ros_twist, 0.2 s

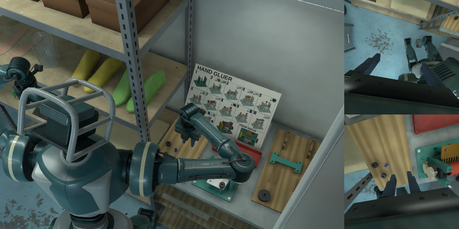R 343 -326 145, 0 0 -100, -35 -94 1, 30. L 229 221 432, 0 0 -100, -34 -94 0, 110. Base. Camera -504 -402 1421, 61 10 -79, 14 -99 -2

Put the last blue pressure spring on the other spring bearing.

right_twist: {linear: {x: 0.068, y: 0.135, z: -0.088}, angular: {x: 0.00, y: 0.00, z: 0.00}}
right_gripper: {position: 0.030}
left_twist: {linear: {x: 0.000, y: 0.000, z: 0.000}, angular: {x: 0.00, y: 0.00, z: 0.00}}
left_gripper: {position: 0.110}
cmd_vel: {linear: {x: 0.000, y: 0.000}, angular: {z: 0.00}}
